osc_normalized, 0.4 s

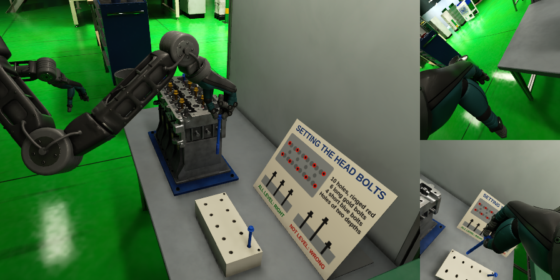R 278 -755 387, 1 -1 -100, 64 -77 1, 4, tips 15 38 124, 24 56 125, 6 59 125, -10 43 56. L 576 -4 163, 0 0 -100, -100 0 0, 96, tips 15 12 123, 21 -106 124, 4 -106 125, -13 -107 122. Camera -445 -968 782, 80 26 -54, 31 -95 0

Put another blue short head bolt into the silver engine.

[0.322, 0.142, 0.267, -0.016, -0.003, -0.003, 1.00, 0.000, 0.000, 0.000, 0.000, 0.000, 0.000, 0.000, 0.000, 0.000, 0.000, 0.000, 0.000, 0.000, 0.000, 0.000, 0.000, 0.000, 0.000, -1.00, 0.000, 0.000, 0.000, 0.000, 0.000, 0.000, 0.000, 0.000, 0.000, 0.000, 0.000, 0.000]
